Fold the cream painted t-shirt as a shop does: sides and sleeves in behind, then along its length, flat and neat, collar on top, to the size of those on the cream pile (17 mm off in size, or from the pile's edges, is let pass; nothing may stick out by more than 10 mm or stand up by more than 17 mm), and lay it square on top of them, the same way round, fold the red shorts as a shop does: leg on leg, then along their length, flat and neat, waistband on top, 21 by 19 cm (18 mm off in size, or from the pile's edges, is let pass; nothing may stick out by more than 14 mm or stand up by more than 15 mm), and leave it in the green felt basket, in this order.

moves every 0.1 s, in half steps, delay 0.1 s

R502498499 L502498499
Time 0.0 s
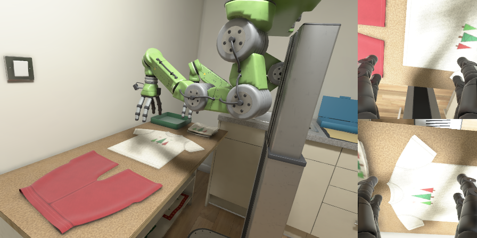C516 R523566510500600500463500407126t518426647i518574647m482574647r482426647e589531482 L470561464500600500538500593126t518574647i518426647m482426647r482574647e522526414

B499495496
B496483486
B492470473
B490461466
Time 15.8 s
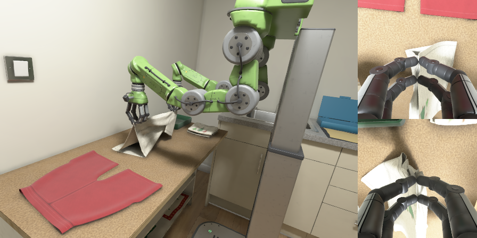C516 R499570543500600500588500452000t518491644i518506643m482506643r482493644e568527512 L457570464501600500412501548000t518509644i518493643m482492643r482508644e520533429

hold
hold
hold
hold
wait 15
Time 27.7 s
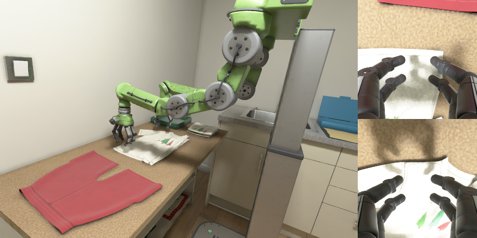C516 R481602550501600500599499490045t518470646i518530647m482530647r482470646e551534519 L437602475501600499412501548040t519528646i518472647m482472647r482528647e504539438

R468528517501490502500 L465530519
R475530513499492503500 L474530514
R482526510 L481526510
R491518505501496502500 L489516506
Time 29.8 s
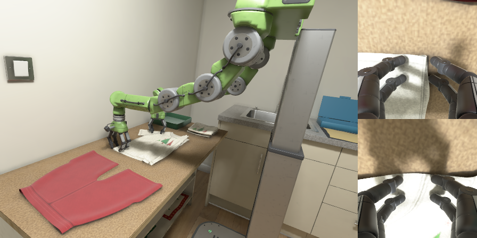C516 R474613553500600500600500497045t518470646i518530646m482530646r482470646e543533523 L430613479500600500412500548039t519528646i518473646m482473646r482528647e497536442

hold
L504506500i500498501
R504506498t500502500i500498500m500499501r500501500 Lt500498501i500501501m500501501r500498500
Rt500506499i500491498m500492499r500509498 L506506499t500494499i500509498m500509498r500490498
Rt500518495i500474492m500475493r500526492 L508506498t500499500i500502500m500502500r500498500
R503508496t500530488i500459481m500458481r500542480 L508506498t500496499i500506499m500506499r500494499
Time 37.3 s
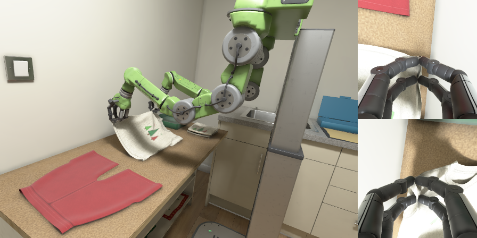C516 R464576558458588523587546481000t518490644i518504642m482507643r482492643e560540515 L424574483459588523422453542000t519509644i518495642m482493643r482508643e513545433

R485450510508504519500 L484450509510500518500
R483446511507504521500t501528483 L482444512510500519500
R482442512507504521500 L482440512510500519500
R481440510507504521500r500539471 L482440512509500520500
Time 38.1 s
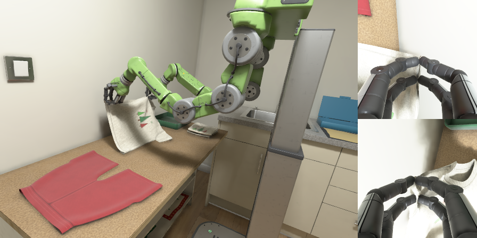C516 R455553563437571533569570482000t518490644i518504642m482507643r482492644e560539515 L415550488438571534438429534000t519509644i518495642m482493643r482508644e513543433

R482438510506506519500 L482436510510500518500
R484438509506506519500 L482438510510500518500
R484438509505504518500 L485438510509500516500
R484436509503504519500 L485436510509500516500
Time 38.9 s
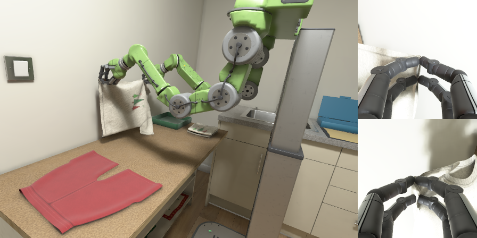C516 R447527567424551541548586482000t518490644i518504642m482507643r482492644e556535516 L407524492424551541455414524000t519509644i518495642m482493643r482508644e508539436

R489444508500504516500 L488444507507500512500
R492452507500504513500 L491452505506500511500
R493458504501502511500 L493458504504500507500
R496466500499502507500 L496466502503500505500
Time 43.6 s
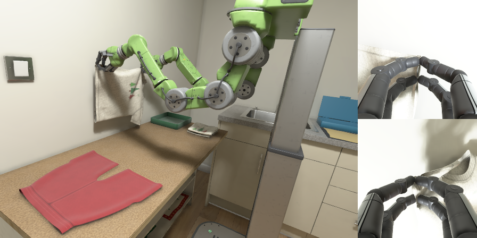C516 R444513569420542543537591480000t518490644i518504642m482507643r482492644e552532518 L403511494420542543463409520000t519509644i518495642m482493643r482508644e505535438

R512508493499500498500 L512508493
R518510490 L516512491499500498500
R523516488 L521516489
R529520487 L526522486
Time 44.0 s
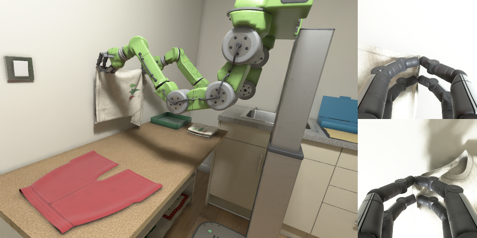C516 R446515567420543543538590480000t518490644i518504642m482507643r482492644e555534516 L406513493421543543462410520000t519509644i518495642m482493643r482508644e507537437

R534526484499500498500 L532528483499500498500
R539530479498500496500 L537532480498500496500
R542536477498500496500 L542538477
R547540477498502496500 L546544475498500496500
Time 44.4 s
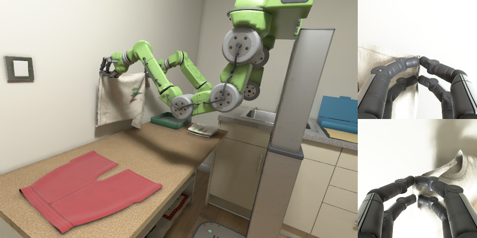C516 R452520564421544542539590480000t518490644i518504642m482507643r482492644e560538514 L411518490421544543461410521000t519509644i518495642m482493643r482508644e512541434

R550542475497502495500 L548546474498500496500
R551544472497500495500 L547548473497500495500
R551546472497500495500 L548550472497500495500
R551548472497500495500 L549548473497500495500
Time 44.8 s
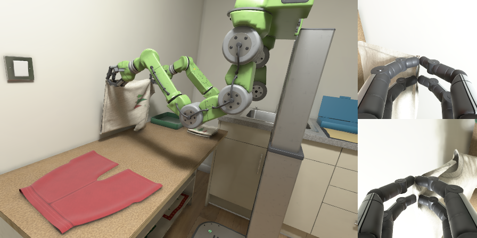C516 R463531559423547542542588478000t518490644i518504642m482507643r482492644e573545509 L422530484422547542458412522000t519509644i518495642m482493643r482508644e524549427

R549546473497500495500 L548548474497500495500
R550548475495500496500 L548550474497500495500
R550548475495500496500 L548550474496500493500
R550548475494500494500 L548550474496500493500
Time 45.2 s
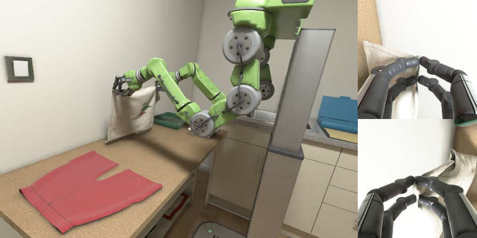C516 R473541553424551541545586476000t518490644i518504642m482507643r482492644e584549504 L431540478424551541455414524000t519509644i518495642m482493643r482508644e534554421

R548548474494502494500 L548550474496500493500
R548550474494502494500 L548552474496500493500
R548550474494502494500 L548550474496500493500
R548550474493502492500 L548550474496500493500
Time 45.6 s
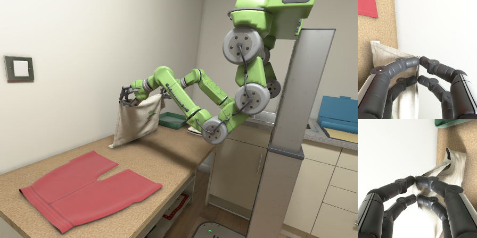C516 R483551548427556540548583472000t518490644i518504642m482507643r482492644e595552500 L441551473427555540451417526000t519509644i518495642m482493643r482508644e545557415

R546550475493502492500 L548550474495500491500
R546550475492502493500e551498484 L548550474495500491500
R548550474492502493500e551496484 L548550474495500491500
R548548474493502492500e551496484 L548550474495500491500
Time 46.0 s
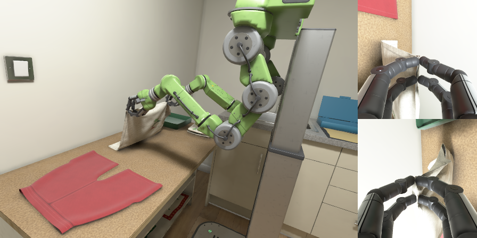C516 R492560544430560538551580468000t518490644i518504642m482507643r482492644e603552497 L449560469430560538447420528000t519509644i518495642m482493643r482508644e553558411

R548550474493502492500 L548550474495500491500
R546548475493502492500 L548550474495500491500
R546550475492502493500 L548550474495500491500
R546550475492502493500 L546550475495500491500
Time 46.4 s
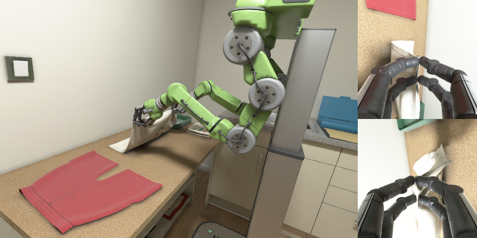C516 R502572538434566536555575463000t518490644i518504642m482507643r482492644e616551494 L460572463434566536442425531000t519509644i518495642m482493643r482508644e565557404

R548550474493502492500 L546550475494500489500
R546550475493502492500 L546552475494500489500
R546552475493502490500e537502493 L546552475494500489500e522492486
R546552475493504490500e536502494 L546552475494500489500e537484476
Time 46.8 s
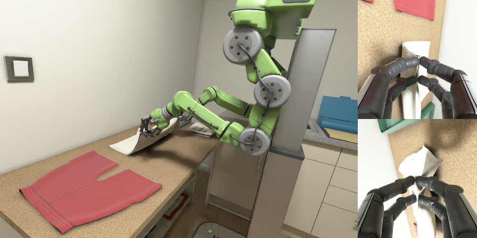C516 R512583533439572533559569458000t518490644i518504642m482507643r482492644e625551492 L470583458439572533437431534000t519509644i518496642m482493643r482508644e574556399

R546550475493504490500 L546550475495500491500e537484476
R544548476493502490500 L546550475494500489500
R546550475490502490500 L546550475494500489500
R546546475490502490500 L546546475494500489500
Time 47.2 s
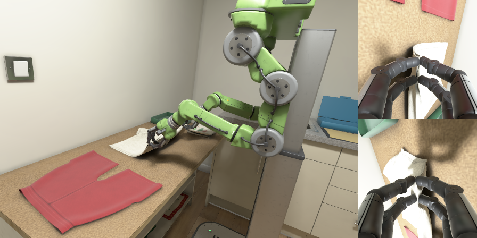C516 R522593527444577530562563454000t518490644i518504642m482507643r482492644e632550491 L480593452444577530432437537000t519509644i518496642m482493643r482508644e581553394

R548544474493504490500 L548544474494500489500
R548538474493504490500 L548540474494500489500
R544534476493504490500 L544536476494500489500
R539528479493502492500 L539528479495500491500
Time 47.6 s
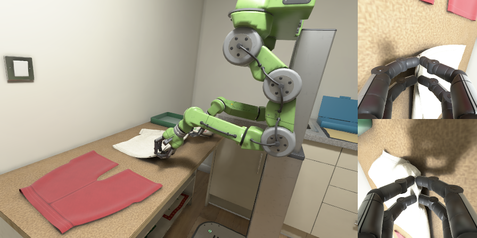C516 R532602522451583527565556449000t518490644i518504642m482507643r482492644e639547492 L490603447450582527427443539000t519509644i518496642m482493643r482508644e587550390

R535524481494502494500 L535524481496500493500
R532520483494502494500 L530520484496500493500
R524514485495502496500i500465474 L525516487497500495500
R519512490495502496500 L518510490498500496500
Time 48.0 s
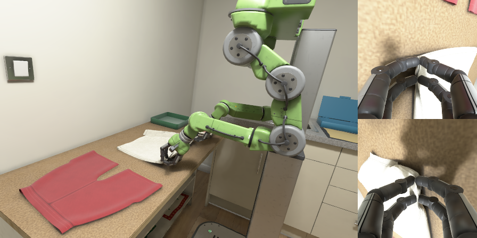C516 R539607518455586525566551446000t518490644i518504642m482507643r482492644e643545494 L497607443454586525425448541000t519509644i518496642m482493643r482508644e591547387

R512508493 L512508493498500496500
R507504496 L509506495
hold
Re504536503
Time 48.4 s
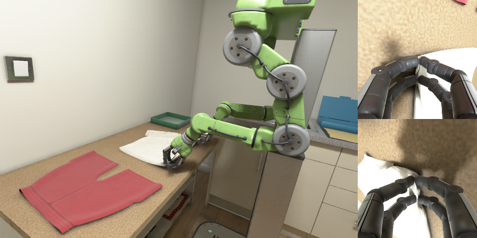C516 R541608517456587524567549444000t518490644i518504642m482507643r482492644e645544494 L499609442456587524424450541000t519509644i518496642m482493643r482508644e592546387

Re498500496 Le500516500
Re504536503
Re504536503
hold
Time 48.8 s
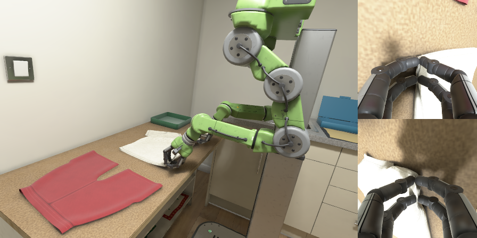C516 R541608517456587524567549444000t518490644i518504642m482507643r482492644e644544494 L499609442456586524424450541000t519509644i518496642m482493643r482508644e592548386

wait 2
R497500499 L497500499
hold
R498502501
hold
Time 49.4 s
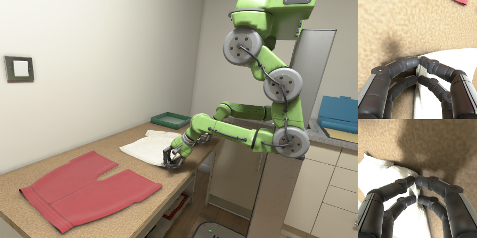C516 R541608517456586524567549444000t518490644i518504642m482507643r482492644e644544494 L499609442456587524424450541000t519509644i518496642m482493643r482508644e592549387

hold
hold
Re504536503
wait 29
Li500534474
hold
hold
hold
hold
hold
hold
hold
hold
hold
hold
R500500500499502498500
R503500501 L499502498
R507500501496504497500e502504495 L500502496
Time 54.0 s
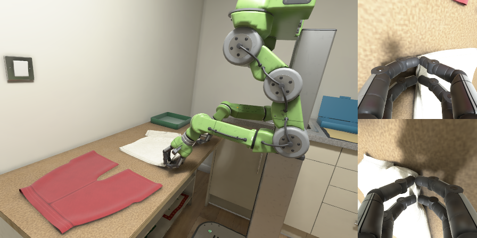C516 R541609517456587524567549444000t518490644i518504642m482507643r482492644e644545494 L499609442456587524424450541000t519509644i518496642m482493643r482509644e592549387

R512502501494506497500e501510490 L502502495e504502503
R512502501493506495500 L502500495
R510500501494506494500 L502500495
R507500501495506496500
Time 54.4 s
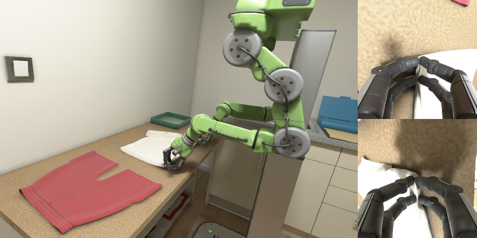C516 R543609517459589522566545439000t518490644i518504642m482507643r482492644e644546492 L499609441456587524424450541000t519509644i518496642m482493643r482509644e593549388

R505502502i500466474m500463473r500539471 L499502498
R503502501t500519489i500476484m500473483r500529482 L499500498
R503500501499500498500t500502499i500499499m500496498r500506497 L499500498
R500500500t500489502i500516504m500513503r500487502
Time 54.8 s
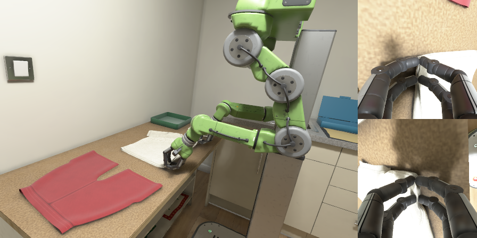C516 R544609517461590521565543437000t518490644i518504642m482507643r482492644e644546491 L499609440456587524424450541000t519509644i518496642m482493643r482509644e594548388

Rt500487503i500520505m500516504r500484503
Rt500486503i500520504m500518503r500482503
Rt500494501i500509501m500509501r500491501
Rt500499500i500502500m500502500r500498500
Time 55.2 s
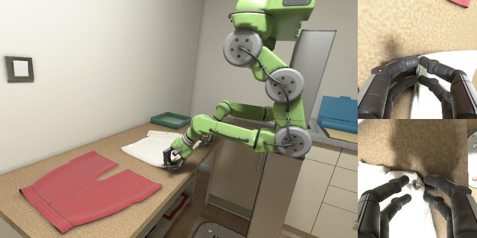C516 R544609517462590521565543437031t518476647i518523647m482523647r482477647e644546491 L499609440456587524424450541000t519509644i518496642m482494643r482509644e594548388

hold
Ri500499500
hold
hold
hold
hold
hold
hold
hold
hold
hold
Lr500460470
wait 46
R500496500500502500500
R500494500497504499500
R498488501496506497500
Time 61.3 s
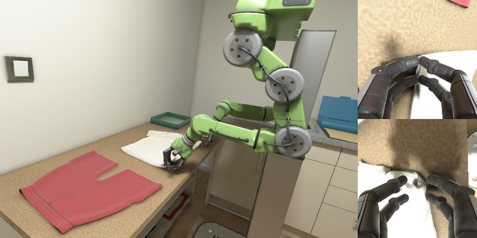C516 R544609517462590521565543437031t518476647i518523647m482523647r482477646e644546491 L499609440456587524424450541000t519509644i518496642m482494643r482509644e594548388

R498482501494506497500
R497476499490510494500
R497474499489514492500
R494472501489518492500
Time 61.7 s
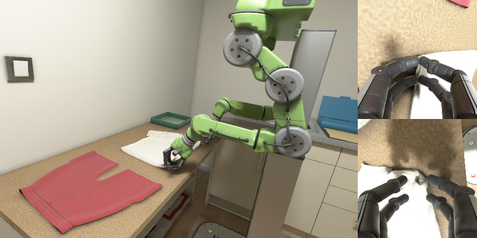C516 R544605517466592518562537431031t518477647i518523647m482523647r482477646e640546490 L499609440456587524424450541000t519509644i518496642m482494643r482509644e594548388

R494474501486522491500
R493482499485524490500
R493490499485526490500
R486498499485528490500
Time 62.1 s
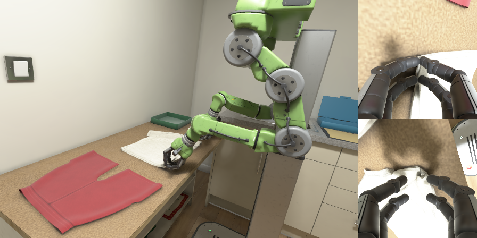C516 R544600517474595514552526419031t518477647i518523647m482523647r482477646e633548490 L499609440456587524424450541000t519509644i518496642m482494643r482509644e594548388

R477500499487530489500
R469500497487532489500
R463498495487534489500
R460500494487534489500
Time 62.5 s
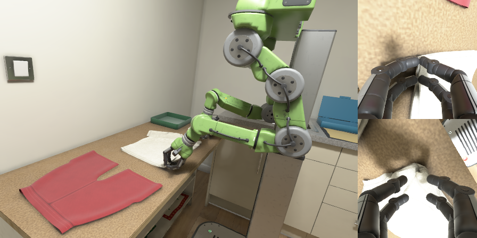C516 R539600516484598510534515407031t518477647i518523647m482523647r482477646e621552494 L499609440456587524424450541000t519509644i518496642m482494643r482509644e594548388

R459500495487534489500
R460498494488534491500
R463498495491534491500
R468504495493532492500
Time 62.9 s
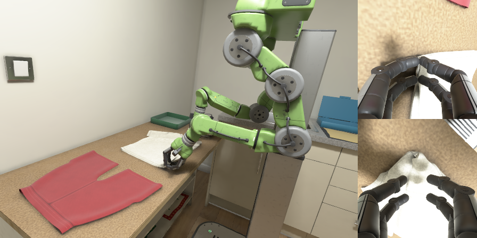C516 R532600515492600505514506401031t518477647i518523647m482523647r482477646e611553496 L499609440456587524424450541000t519509644i518496642m482494643r482509644e594548388

R472510495494530494500
R478516496495526496500
R480518497495524496500
R483516498496518497500
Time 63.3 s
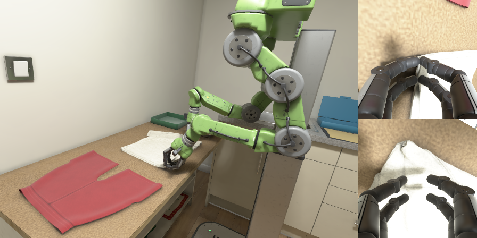C516 R526603514498600502490502401031t518477647i518523647m482523647r482477646e600555499 L499609440456587524424450541000t519509644i518496642m482494643r482509644e594548388

R486512499498514496500
R490508499499510498500
R496506497
R500502500500502500500
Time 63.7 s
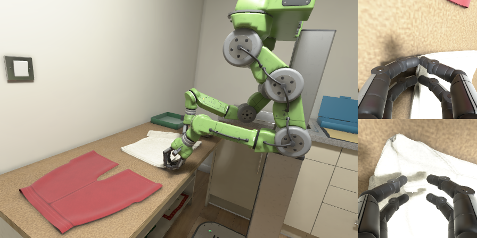C516 R523605514500600500480500402031t518477647i518523647m482523647r482477646e597556499 L499609440456587524424450541000t519509644i518496642m482494643r482509644e594548388

R500500500
hold
hold
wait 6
R502504499
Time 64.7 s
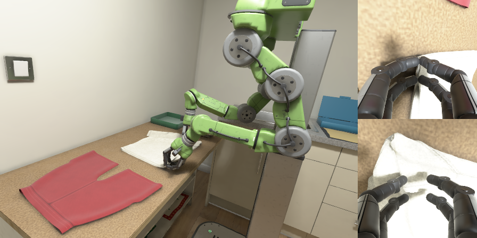C516 R523606513500600500480500402031t518477647i518523647m482523647r482477646e597556499 L499609440456587524424450541000t519509644i518496642m482494643r482509644e594548388

R504512498
R504516498
R504518498
R504516498
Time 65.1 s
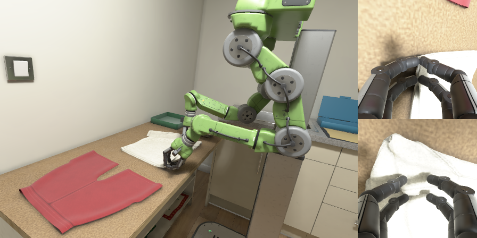C516 R523609513501600500480500402031t518477647i518523647m482523647r482477646e598557499 L499609440456587524424450541000t519509644i518496642m482494643r482509644e594548388

R503512496
R503510496
R502508499
R502506499
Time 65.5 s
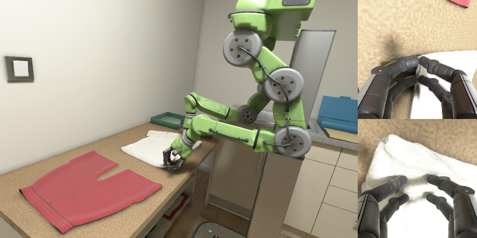C516 R524611513500600500480500402031t518477647i518523647m482523647r482477646e598557499 L499609440456587524424450541000t519509644i518496642m482494643r482509644e594548388

R500504500
R500504500 Lt500471482
R501506502
R501506502
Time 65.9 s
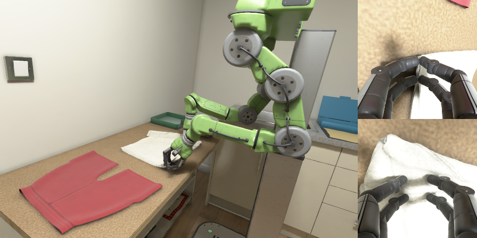C516 R524612513500600500480500402031t518477647i518523647m482523647r482477646e599558499 L499609440456587524424450541000t519509644i518496642m482494643r482509644e594548388

R500506500 Li500535474m500537473
hold
R502504499
Rt500504499i500494499m500494499r500505499
R500504500t500514495i500480493m500480493r500519493
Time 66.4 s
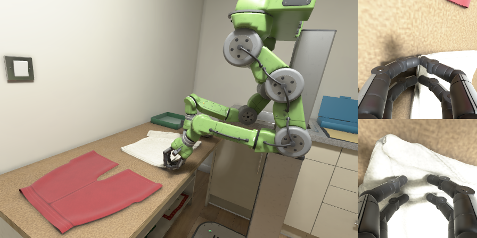C516 R524613513500600500480500402030t518477647i518523646m482523646r482477646e599558499 L499609440456587524424450541000t519509645i518496642m482494643r482509645e594548388

Rt500523491i500468486m500468486r500532486
R500504500t500521491i500471486m500471486r500529486
Rt500509497i500489496m500487495r500513495
R503502501t500504500i500495500m500493499r500507499
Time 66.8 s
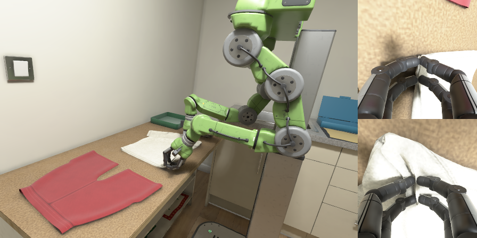C516 R524613513500600500480500402000t518490642i518506641m482508642r482491641e599558499 L499609440456587524424450541000t519509645i518496642m482494643r482509645e594548388

R503504501t500501501i500499501m500497500r500504500
R500506500t500500501i500501501m500499501r500502501
R500508500t500499501i500502501m500500501r500500501
Ri500503502m500501501r500499501
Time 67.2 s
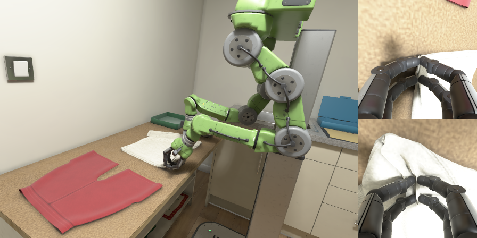C516 R524614513500600500480500402001t518490644i518507643m482509643r482491644e599558499 L499609440456587524424450541000t519509645i518496642m482494643r482509645e594548388

Rt500498502i500504503m500502502r500498502
Rt500497502m500503502r500497502
Ri500504502m500504502
R503506501t500494502i500507502m500506502r500494502
Rt500492502i500510502m500509502r500491502
Rt500491502i500510502m500510502r500491502
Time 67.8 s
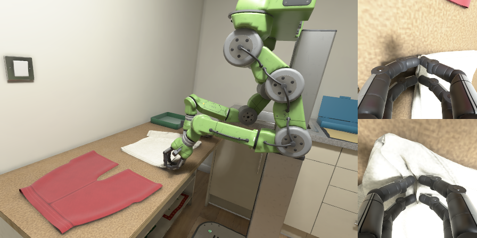C516 R524613513500600501480501402005t518489645i518510645m482510645r482489645e599558499 L499609440456587524424450541000t519509645i518496642m482494643r482509645e594548388

Rt500491502i500510502m500510502r500491502
Rt500492502i500509502m500509502r500492502
Rt500495502i500506502m500506502r500494502
Rt500501500i500498500m500497500r500503500
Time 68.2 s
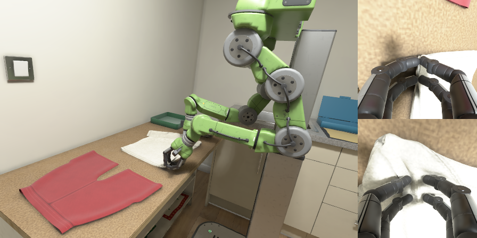C516 R524613513500600501480500402018t518483646i518517645m482517645r482483646e599558499 L499609440456587524424450541000t519509645i518496642m482494643r482509645e594548388

R502506499t500510497i500486495m500486495r500515495
Rt500517493i500476489m500475489r500525489
Rt500525487i500465480m500465479r500535479
R501504502t500519490i500474485m500472483r500528483
Rt500513494i500481491m500479490r500521489
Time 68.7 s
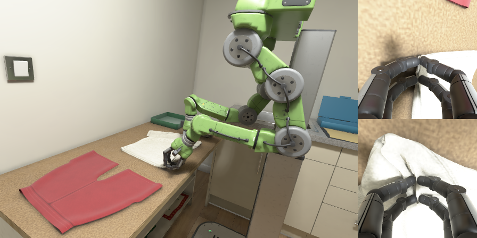C516 R524614513500600500480500402000t518491643i518507642m482508643r482492643e599558499 L499609440456587524424450541000t519509645i518496642m482494643r482509645e594548388

R500506500t500509497i500487495m500485494r500515494
Rt500505499i500492498m500490497r500510497
Rt500503499i500496499m500494498r500506498
R501506502t500508497i500490496m500488495r500513495
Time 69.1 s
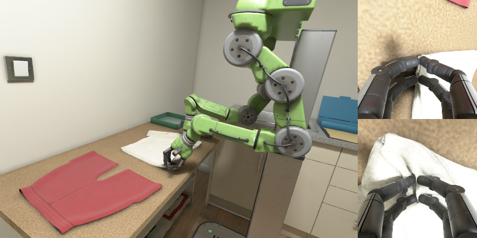C516 R524613513500600501480501402000t518491644i518507643m482509644r482492644e599558499 L499609440456587524424450541000t519509645i518496642m482494643r482509645e594548388

Rt500507498i500491497m500489496r500511496
R501504502t500513494i500483491m500480490r500520490
Rt500519490i500474485m500471484r500528483
Rt500527483i500465474m500462473r500537473
Rt500528481i500463472m500461471r500539470
Rt500529481i500462472m500461470r500540470
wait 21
R502502499 L498498501
R500498500 L498496501497500499500
R501492502 L496492502495500496500
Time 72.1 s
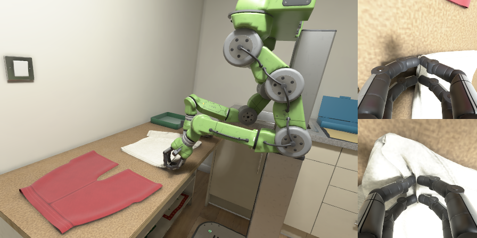C516 R524613513500600500480500402000t518492644i518507643m482508644r482493644e599558499 L499609440456587524424450541000t519509645i518496642m482494643r482509645e594548388

R499482503 L497488504495500491500e481516508
R498474501498498501500 L494484506493500488500e473522517
R495470503 L490480507491500484500e460526522
R494474506500496500500 L487480509490500482500e448528530
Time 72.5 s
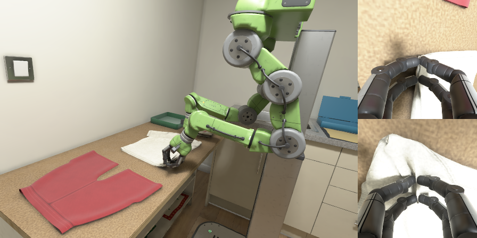C516 R524610513500600500481500402000t518492644i518507643m482508644r482493644e598558499 L499607441461590521421455543000t519509645i518496642m482494643r482509644e590551390

R492480507500496500500 L485486510489500479500e438530536
R486486508500494500500 L482490512487500475500
R481488510500494500500 L476490515485498472500
R474494514500494500500 L473492517483496468500
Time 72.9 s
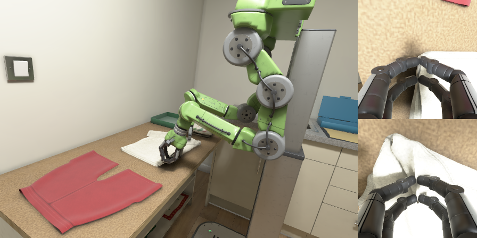C516 R521605514500600500484500401000t518492644i518507643m482508644r482493644e595555500 L495604443476596513415473546000t519509645i518496642m482494643r482509644e574558399

R468494517500494500500 L469492519482494467500
R466496516500492500500 L468494520482494467500t499471481
R466498516500492500500 L468496520482494467500
R470504516501494502500 L471502518483494468500
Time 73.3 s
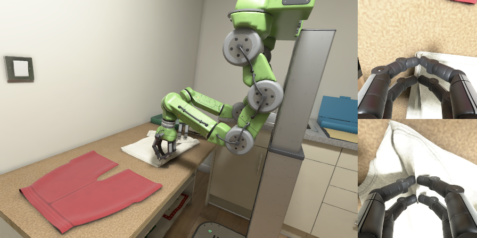C516 R515605518500600500489500401000t518492644i518507643m482508644r482493644e587555501 L489603446498600500410498544000t519509645i518496642m482494643r482509644e553558411

R474508514501494502500 L474508519484494470500
R477514512500494500500 L477516517486496474500r500459470
R479516511 L478520514487496475500
R482518510501496502500 L481522510489498479500
